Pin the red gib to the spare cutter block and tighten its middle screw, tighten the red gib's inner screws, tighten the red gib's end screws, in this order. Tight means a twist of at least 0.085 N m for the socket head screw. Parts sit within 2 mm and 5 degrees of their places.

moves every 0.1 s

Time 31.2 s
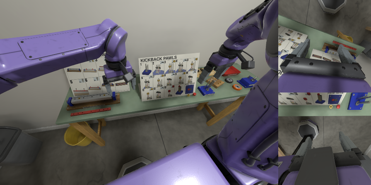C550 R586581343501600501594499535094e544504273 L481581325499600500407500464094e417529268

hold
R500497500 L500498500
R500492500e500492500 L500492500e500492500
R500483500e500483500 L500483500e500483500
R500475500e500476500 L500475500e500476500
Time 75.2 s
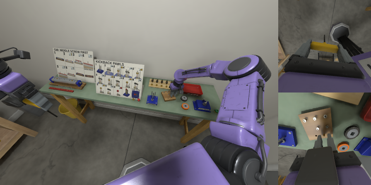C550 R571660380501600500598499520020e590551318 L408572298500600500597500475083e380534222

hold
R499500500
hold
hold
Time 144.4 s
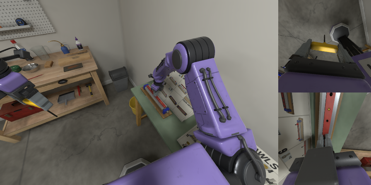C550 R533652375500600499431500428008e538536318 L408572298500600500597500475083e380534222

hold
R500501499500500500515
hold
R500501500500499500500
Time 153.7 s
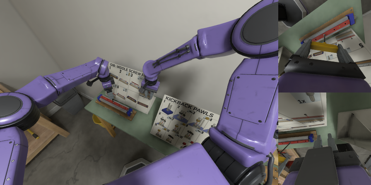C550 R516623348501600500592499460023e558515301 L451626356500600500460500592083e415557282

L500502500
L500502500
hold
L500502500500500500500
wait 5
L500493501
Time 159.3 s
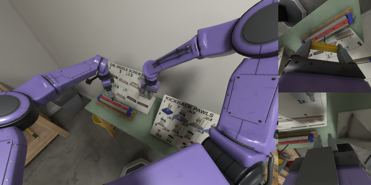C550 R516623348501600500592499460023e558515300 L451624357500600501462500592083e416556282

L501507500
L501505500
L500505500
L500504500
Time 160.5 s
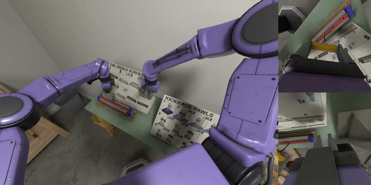C550 R516623348501600500592499460023e558515301 L451627356501600501490500600083e415558282

L500501500500551500500
L500501500500547501500
L501500500500542501500
L500500499501539501500
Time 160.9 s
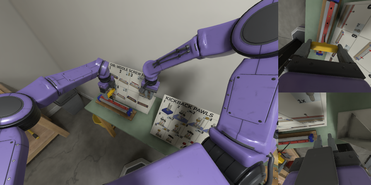C550 R516623348501600500592499460023e558515301 L450627356501600500546500589083e415558282

L500500499501538501500
L500500499500538501500
L499500499500536501500
L499500499500525501500
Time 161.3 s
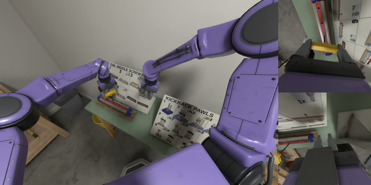C550 R516623348501600499592499460023e558515300 L449627355501600500579499561083e415557282

hold
L500500499501506501500
hold
hold
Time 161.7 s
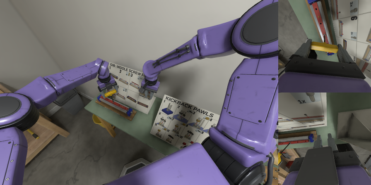C550 R516623348501600499592499460023e558515300 L449627355501600500582499557083e414557282

R499500500500491500500 L500500499500499501500
R498499501500480500500 L500499499500496501500
R496499502500463500500 L500493500500495500500
R495499503500450500500e521514515 L499484500
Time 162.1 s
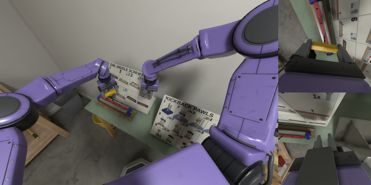C550 R514623349501600500600499491023e561516302 L449627355501600500580499560083e414557281

R494500503500441500500e525519518 L497468500500497500500
R494499503500438501500e525521519 L493454497500497501500
R494500502500437501500e522523518 L489453493500496500500
R494500504500436500500e520523517 L485455492500495500500
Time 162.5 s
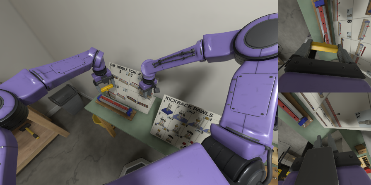C550 R511623351500600500576500565023e569524309 L446611354500600501577499564083e413550280

R493501505500438500500e517524516 L487465494500495500500
R492500505500441500500e513522514 L491475495499496500500
R494500504500453500500e509518511 L496487497
R496500502500466500500
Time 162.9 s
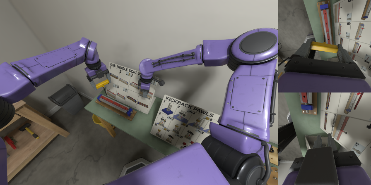C550 R509623352501600500515500599023e575532314 L443603353501600500574499567083e412545276

R498500501500482500500
R499500500
hold
hold
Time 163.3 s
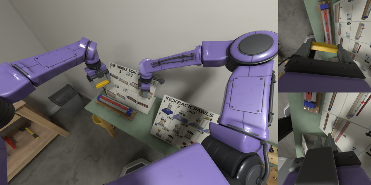C550 R508623352500600500505500600023e576533316 L443603353501600500574500567083e412545276

hold
hold
B496500501
B489500504
B480500507
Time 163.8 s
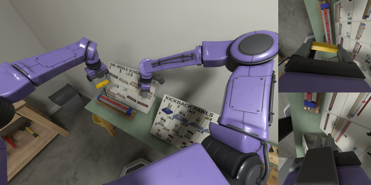C550 R508624351500600500505500600023e576533314 L444603352501600500574500567083e412545275

B472500509
B465500511
B458499514
B451499517
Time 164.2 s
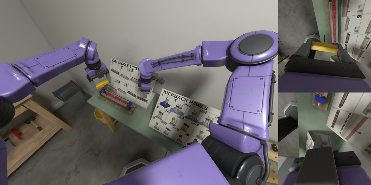C550 R508623352500600500505500600023e575533315 L443603353500600500574500567083e412545276

B445499518
B441499518
B436499521
L500499498 B432499522
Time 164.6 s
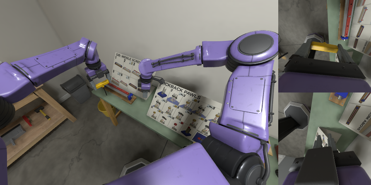C550 R508623352501600500505500600023e576533312 L444603353501600500574500567083e413545272

L500499498 B429498523
R500499499 B428498524
L500499499500499500500 B427498523
B428499522
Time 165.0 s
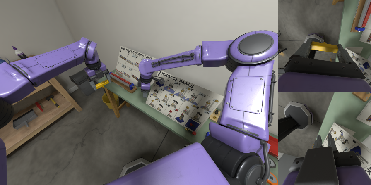C550 R508623352500600500505500600023e576533313 L443603352501600500574499567083e413545272

B429499522
B431499522
L500500501 B433498522
B437499521
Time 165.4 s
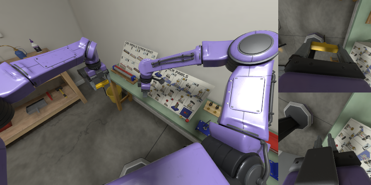C550 R508623352500600501505499600023e575533316 L443603352500600500574500567083e411545276

B443499518
B448499516
R501501502 B454499515
B461499512
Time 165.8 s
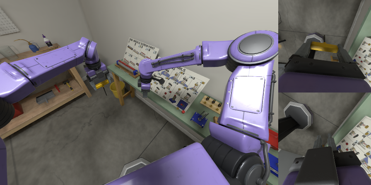C550 R508623352500600501505499600023e575533316 L443602353500600500574500567083e412545277

B469499510
L500501502 B476500507
B484500504
B492500502
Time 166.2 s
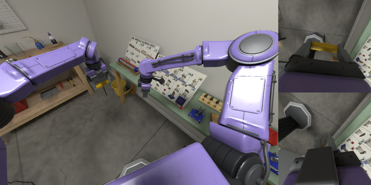C550 R508623352500600501505499600023e576533316 L443602353501600500574499567083e412545277

B498500497
L499501502 B500500486
B500500471
R502500500 L502499500 B500500457
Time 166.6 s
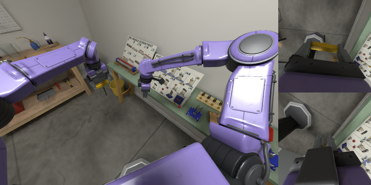C550 R509623352501600500505500600023e576533315 L444603352501600500574499567083e413545276

L504498499500501501500 B500500446
R504500500500500501500 L504499500 B500500437
R502500500 B500500429
B500500425
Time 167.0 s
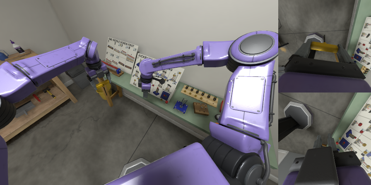C550 R509623352500600500505500600023e576533315 L444603353500600500574500567083e412545276

L500500500 B500500424
L501499499 B500500425
B500500429
B500500436
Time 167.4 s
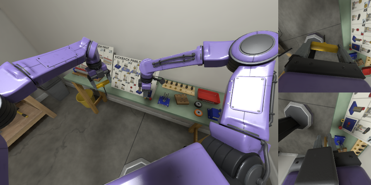C550 R509623352500600500505500600023e576533315 L444603353500600500574500567083e412545276

B500500446
L498500499 B500500457
R498500499 L497500499 B500500470
B500500483
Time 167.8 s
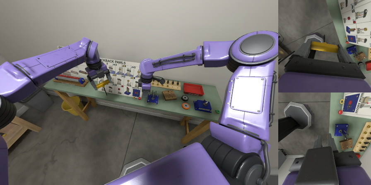C550 R508623352500600500505500600023e577533315 L444603353500600500574500567083e413545277

R497500499 L497500499
hold
hold
hold
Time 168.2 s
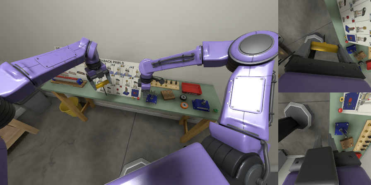C550 R508623352500600500505500600023e576533315 L443603353500600500574500567083e412545276

hold
hold
R507503502500505500500
R514507504500511500500
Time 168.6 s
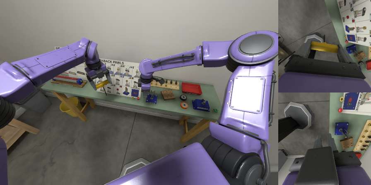C550 R509624352500600500506500600023e576533315 L443603353500600500574500567083e412545276

R526512508500521500500
R535515511500528500500
R542518514500534500500e518503494
R544520515500536500500e518505495
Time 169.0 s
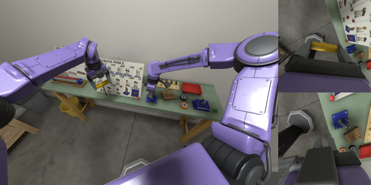C550 R521629356500600500538500592023e581534313 L443603353500600500574500567083e412545276

R545520515500537500500e517504494
R546520514500537499500e514503494
R547521513500538499500e513504495
R547521514500538499500e511505497
